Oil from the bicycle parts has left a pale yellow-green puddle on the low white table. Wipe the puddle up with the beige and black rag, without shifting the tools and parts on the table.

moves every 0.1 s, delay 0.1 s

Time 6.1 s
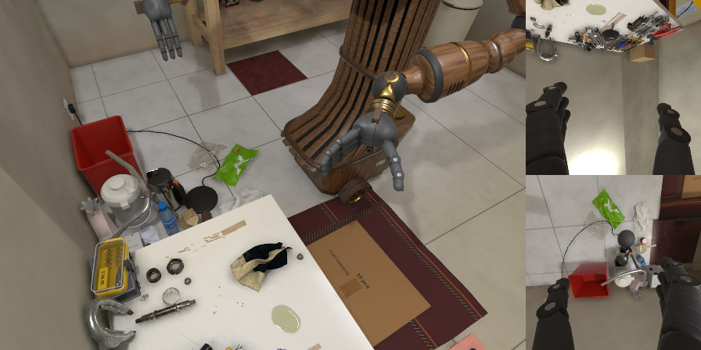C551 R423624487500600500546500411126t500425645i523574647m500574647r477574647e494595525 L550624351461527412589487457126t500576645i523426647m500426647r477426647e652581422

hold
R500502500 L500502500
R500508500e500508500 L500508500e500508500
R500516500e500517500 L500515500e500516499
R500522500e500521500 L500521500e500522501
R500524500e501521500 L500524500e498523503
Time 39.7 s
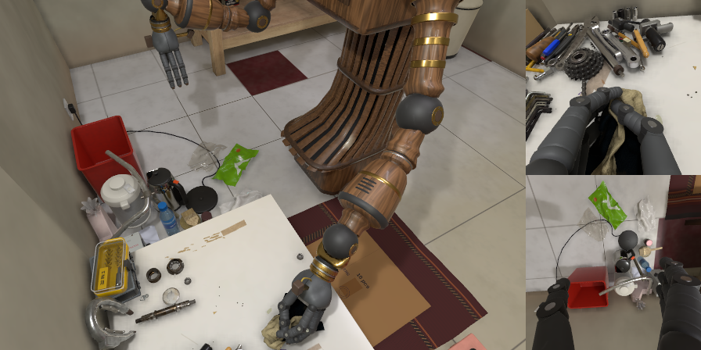C551 R423649487500600500546500411126t500425645i523574647m500574647r477574647e494620525 L512691295450557435434523572000t500505645i523503645m500487649r477499645e589618392

L491501529502503501500
L500501532502502501500
L511501530501502501500
L519501525501502501500
L526501517501501500500
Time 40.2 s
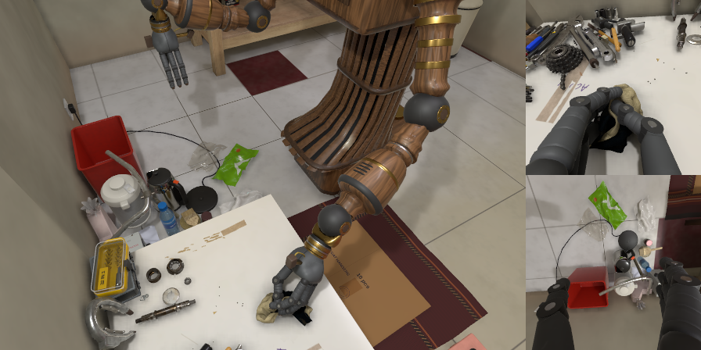C551 R423649487500600500546500411126t500425645i523574647m500574647r477574647e494620525 L513691311446558439437520575000t500505645i523503645m500487649r477500645e602621399

L530501508
L529501497
L526501487
L519501479499499500500
L511501474499498499500
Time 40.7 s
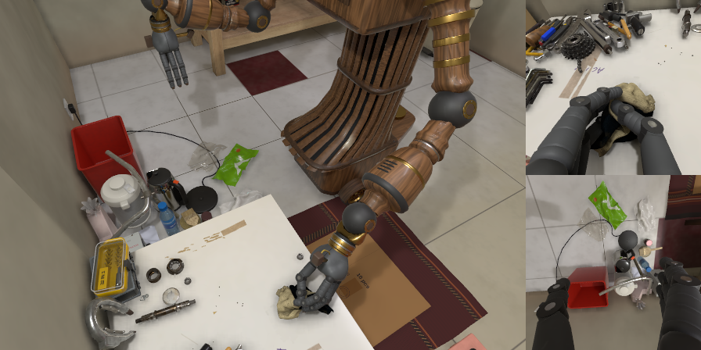C551 R423649487500600500546500411126t500425645i523574647m500574647r477574647e494620525 L527691308447558439437520575000t500505645i523503645m500487649r477503643e612618397

L501501473499498499500
L491501474498497500500
L481501480
L474501486499499499500
L471501496
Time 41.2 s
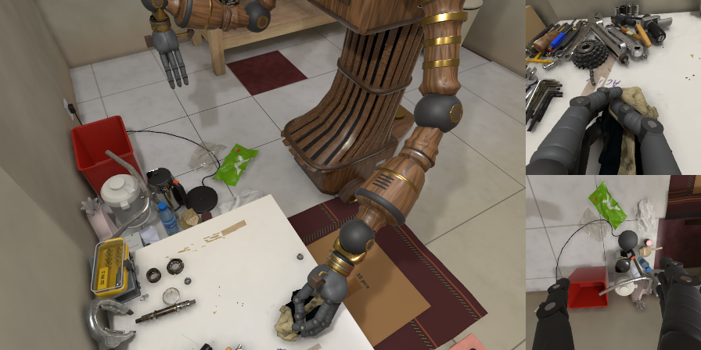C551 R423649487500600500546500411126t500425645i523574647m500574647r477574647e494620525 L520691295449557436434523572000t500505645i523503645m500487649r477502644e597618392

L471501506501500500500
L475501515502501501500
L480498521501502501500
L487486521
L493471517500501501500
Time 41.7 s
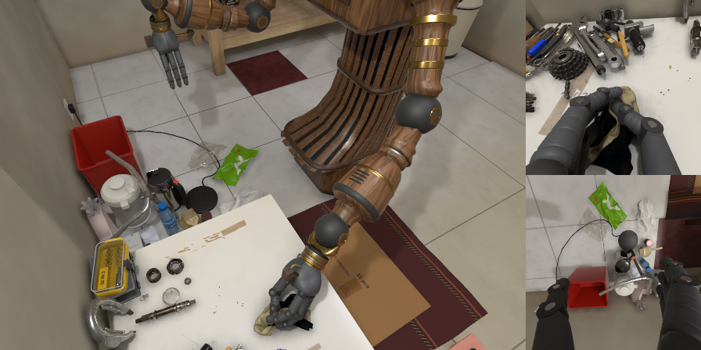C551 R423649487500600500546500411126t500425645i523574647m500574647r477574647e494620525 L508689303448558437435521573000t500505645i523503645m500487649r477500645e594620395

L496464514t500494497i500499500m500512496r500499500
L495466515500501500500t500493497
L494471520500502500500t500492496i500501500r500499500
L492476526500502500500t500491496i500501500m500513496r500501500
L491484532500503500500
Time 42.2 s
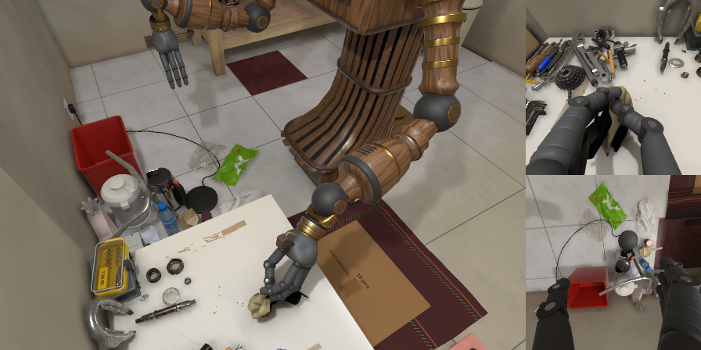C551 R423649487500600500546500411126t500425645i523574647m500574647r477574647e494620525 L505672314447558439437521575000t500505645i523503645m500487649r477500645e605620398

L489493536500505500500t500492497m500512496r500501500
L489498538500505500500t500493497i500499500r500499500
L489499537501505500500t500496498i500498501m500511496r500498501
L491500531501504500500
L493499523500503501500
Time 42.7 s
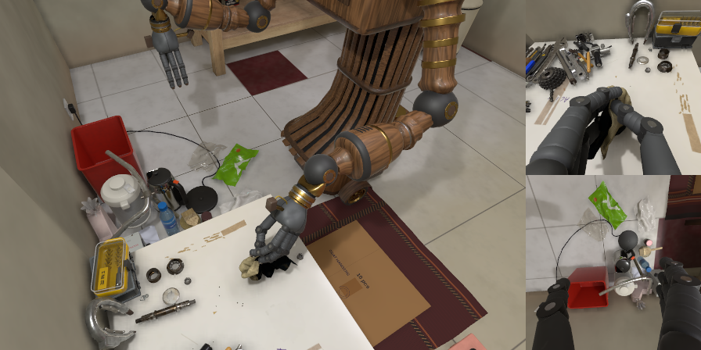C551 R423649487500600500546500411126t500425645i523574647m500574647r477574647e494620525 L499670334442559444444521580000t500505645i523502645m500487650r477499646e607625407

L497500513
L499500503500501500500
hold
hold
hold
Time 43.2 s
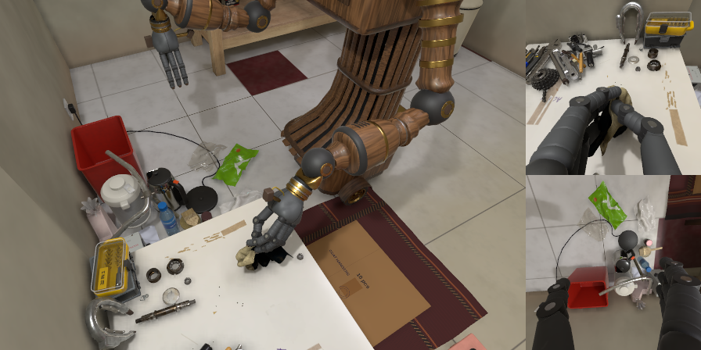C551 R423649487500600500546500411126t500425645i523574647m500574647r477574647e494620525 L498670337441558445445521581000t500505645i523502646m500487649r477499646e607625409

hold
hold
hold
hold
hold
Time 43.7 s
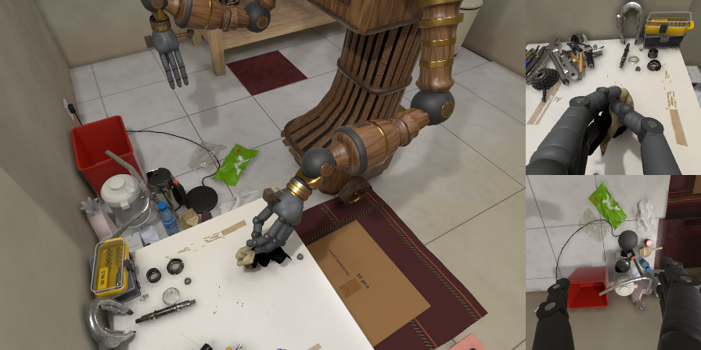C551 R423649487500600500546500411126t500425645i523574647m500574647r477574647e494620525 L498670337441558445445521581000t500505645i523502646m500487649r477499646e607625409

hold
hold
hold
hold
hold
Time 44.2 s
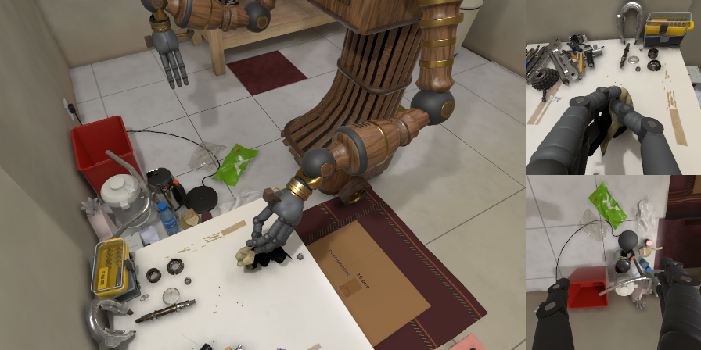C551 R423649487500600500546500411126t500425645i523574647m500574647r477574647e494620525 L498670337441558445445521581000t500505645i523502646m500487649r477499646e607625409

hold
hold
L500507501
L500515500500501500500
L499521500
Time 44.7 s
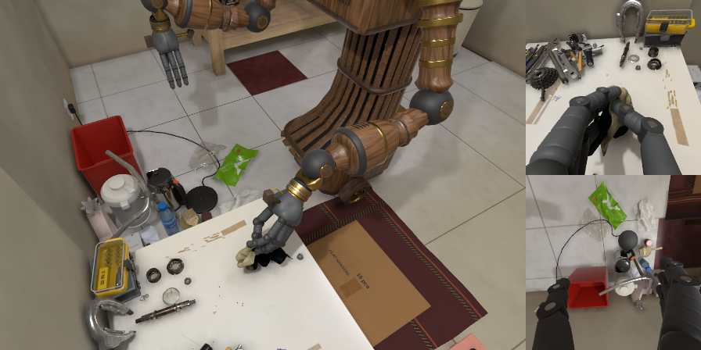C551 R423649487500600500546500411126t500425645i523574647m500574647r477574647e494620525 L498673337440558445445521581000t500505645i523502646m500487649r477499646e606626410

L499526500500501500500
L499528499
L499527499500501500500
L499522500
L500517500
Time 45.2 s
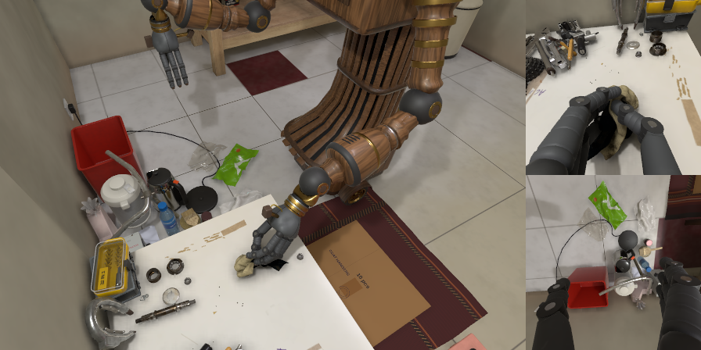C551 R423649487500600500546500411126t500425645i523574647m500574647r477574647e494620525 L497688336439558446447521582000t500505645i523502646m500487649r477499646e601628413

L500508500
L500502500500500499500
hold
hold
hold
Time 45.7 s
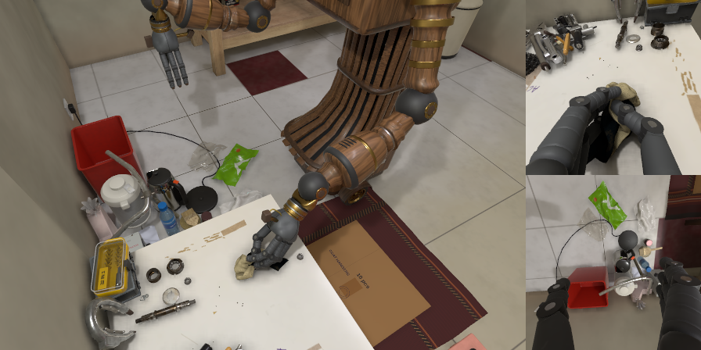C551 R423649487500600500546500411126t500425645i523574647m500574647r477574647e494620525 L497690336440559446447521582000t500505645i523502646m500487649r477499646e599628413

Lt500496498i500498500m500509496r500498500
Lt500506500i500489502m500501498r500489502
Lt500520501i500478502m500488498r500482501
Lt500524500i500469501m500484498r500472501
Lt500523500r500478500
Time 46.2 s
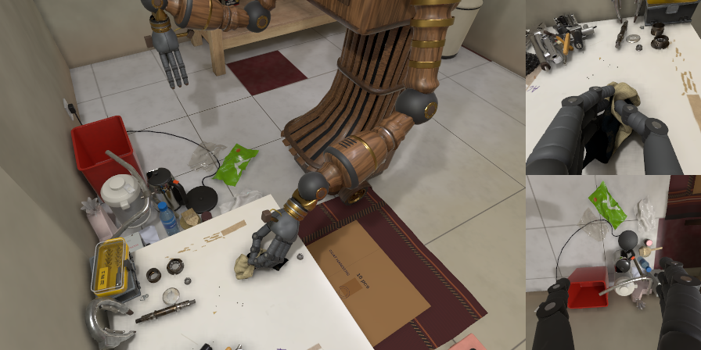C551 R423649487500600500546500411126t500425645i523574647m500574647r477574647e494620525 L497690336440559446447521582021t500518646i523483647m500480647r477483647e599628413

Lm500488499r500485499
Lr500493499
hold
hold
hold
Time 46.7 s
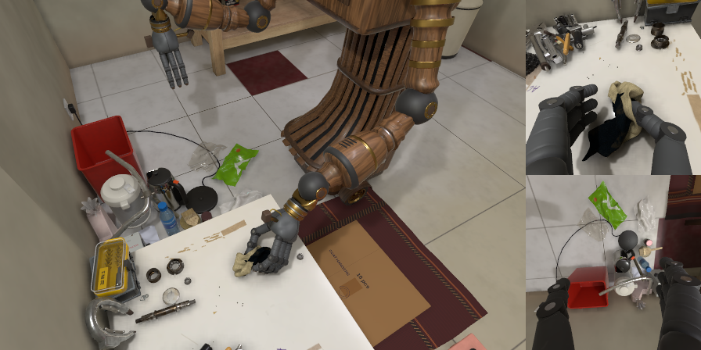C551 R423649487500600500546500411126t500425645i523574647m500574647r477574647e494620525 L497690336440559446447521582047t500533645i523468647m500468647r477468646e599628413

L500497500t500506499i500495499m500495500r500495500
L500490501t500514499i500486499m500487500r500487500
L501482501t500517500i500483500m500483500r500483500
L502474502t500514500r500487500
L504469503
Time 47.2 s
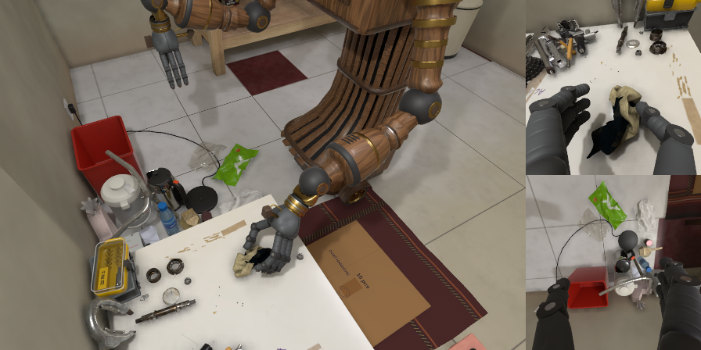C551 R423649487500600500546500411126t500425645i523574647m500574647r477574647e494620525 L498681337440559446447521582079t500548645i523452647m500452647r477452647e603627412

L506467505
L508465508
L513463511
L514464512500501501500
L512470511
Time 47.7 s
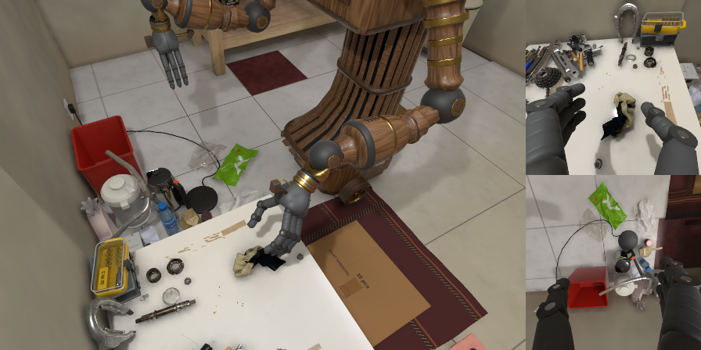C551 R423649487500600500546500411126t500425645i523574647m500574647r477574647e494620525 L503663342439559446447521582083t500551645i523451647m500451647r477451646e616622408

L508479508500500500500
L504490504
L501497501
hold
hold
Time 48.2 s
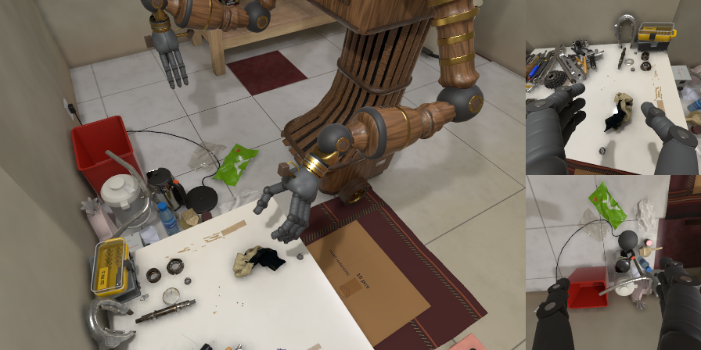C551 R423649487500600500546500411126t500425645i523574647m500574647r477574647e494620525 L505658344439559446447521582083t500551645i523451647m500451647r477451646e621620406

hold
hold
hold
hold
hold
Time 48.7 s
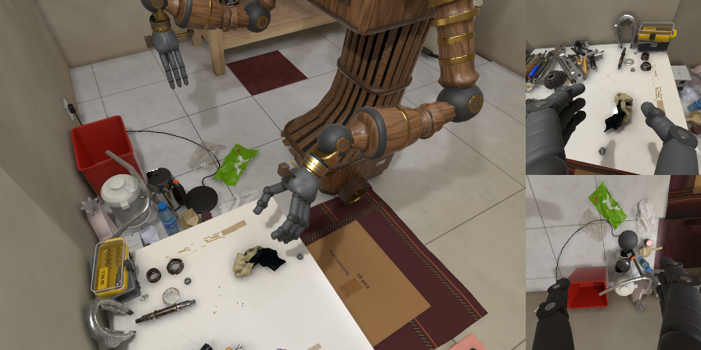C551 R423649487500600500546500411126t500425645i523574647m500574647r477574647e494620525 L505658344439559446447521582083t500551645i523451647m500451647r477451646e621620406

hold
hold
hold
hold
hold
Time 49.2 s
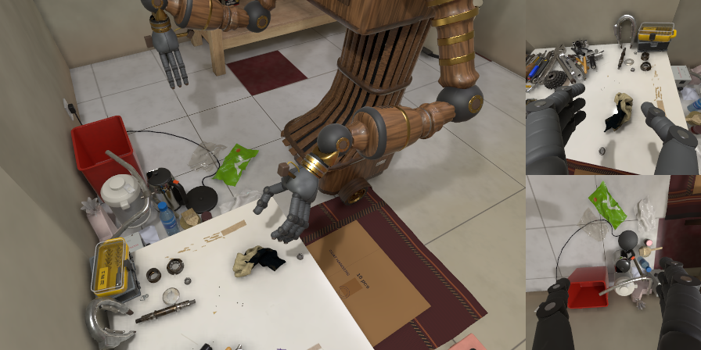C551 R423649487500600500546500411126t500425645i523574647m500574647r477574647e494620525 L505658344439559446447521582083t500551645i523451647m500451647r477451646e621620406

hold
hold
hold
hold
hold
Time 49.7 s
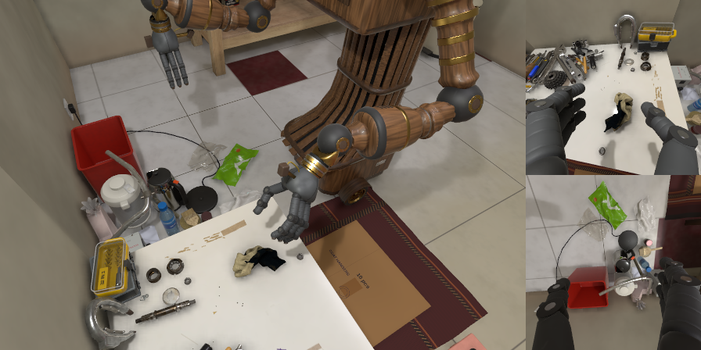C551 R423649487500600500546500411126t500425645i523574647m500574647r477574647e494620525 L505658344439559446447521582083t500551645i523451647m500451647r477451646e621620406

done
